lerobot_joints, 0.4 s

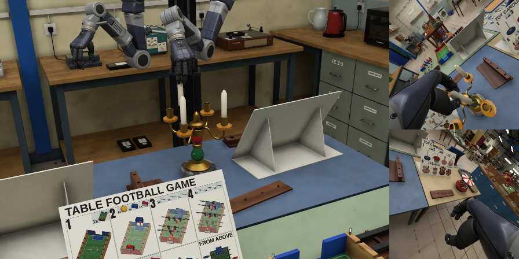R joints 34 5 20 134 14 -104 -18, 302 -401 367, 0 0 -100, 88 -47 0, 44, tips 15 17 124, 24 76 125, 6 76 125, -10 41 66, -21 39 60. L joints -40 43 11 79 -35 -93 39, 558 -1 366, 0 0 -100, -94 -34 0, 12, tips 15 -33 124, 24 -59 125, 6 -60 125, -10 -43 56, -22 -42 51. Torso joints 836. Base. Camera 2085 65 811, -92 -1 -39, 0 100 -3
{"right_j1.pos": 33.7, "right_j2.pos": 4.7, "right_j3.pos": 20.2, "right_j4.pos": 134.4, "right_j5.pos": 14.4, "right_j6.pos": -104.3, "right_j7.pos": -18.2, "right_grip.pos": 45, "right_thumb_x.pos": 15.0, "right_thumb_y.pos": 17.3, "right_thumb_z.pos": 124.4, "right_index_x.pos": 23.7, "right_index_y.pos": 76.0, "right_index_z.pos": 125.2, "right_middle_x.pos": 6.4, "right_middle_y.pos": 75.9, "right_middle_z.pos": 125.4, "right_ring_x.pos": -9.6, "right_ring_y.pos": 40.7, "right_ring_z.pos": 66.4, "right_little_x.pos": -21.4, "right_little_y.pos": 38.7, "right_little_z.pos": 59.8, "left_j1.pos": -40.1, "left_j2.pos": 42.6, "left_j3.pos": 11.2, "left_j4.pos": 79.4, "left_j5.pos": -35.1, "left_j6.pos": -93.5, "left_j7.pos": 38.7, "left_grip.pos": 12, "left_thumb_x.pos": 15.2, "left_thumb_y.pos": -32.7, "left_thumb_z.pos": 123.6, "left_index_x.pos": 23.6, "left_index_y.pos": -59.4, "left_index_z.pos": 125.3, "left_middle_x.pos": 6.2, "left_middle_y.pos": -59.5, "left_middle_z.pos": 124.8, "left_ring_x.pos": -10.1, "left_ring_y.pos": -42.8, "left_ring_z.pos": 55.6, "left_little_x.pos": -21.9, "left_little_y.pos": -42.0, "left_little_z.pos": 50.5, "t1.pos": 835.8, "forward.pos": 0.0, "left.pos": 0.0, "turn_left.pos": 0.0}

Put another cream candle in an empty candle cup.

{"right_j1.pos": 33.6, "right_j2.pos": 4.7, "right_j3.pos": 20.2, "right_j4.pos": 134.4, "right_j5.pos": 14.3, "right_j6.pos": -104.3, "right_j7.pos": -18.1, "right_grip.pos": 45, "right_thumb_x.pos": 14.4, "right_thumb_y.pos": 17.7, "right_thumb_z.pos": 124.8, "right_index_x.pos": 23.7, "right_index_y.pos": 76.0, "right_index_z.pos": 125.2, "right_middle_x.pos": 6.4, "right_middle_y.pos": 75.9, "right_middle_z.pos": 125.4, "right_ring_x.pos": -9.7, "right_ring_y.pos": 40.7, "right_ring_z.pos": 65.9, "right_little_x.pos": -21.2, "right_little_y.pos": 38.7, "right_little_z.pos": 59.9, "left_j1.pos": -45.1, "left_j2.pos": 43.9, "left_j3.pos": 9.7, "left_j4.pos": 74.3, "left_j5.pos": -37.8, "left_j6.pos": -94.2, "left_j7.pos": 48.1, "left_grip.pos": 0, "left_thumb_x.pos": 16.2, "left_thumb_y.pos": -49.3, "left_thumb_z.pos": 117.7, "left_index_x.pos": 21.7, "left_index_y.pos": -50.4, "left_index_z.pos": 122.2, "left_middle_x.pos": 6.0, "left_middle_y.pos": -51.5, "left_middle_z.pos": 120.8, "left_ring_x.pos": -10.5, "left_ring_y.pos": -42.3, "left_ring_z.pos": 56.1, "left_little_x.pos": -21.3, "left_little_y.pos": -41.2, "left_little_z.pos": 51.4, "t1.pos": 835.8, "forward.pos": 0.0, "left.pos": 0.0, "turn_left.pos": 0.0}
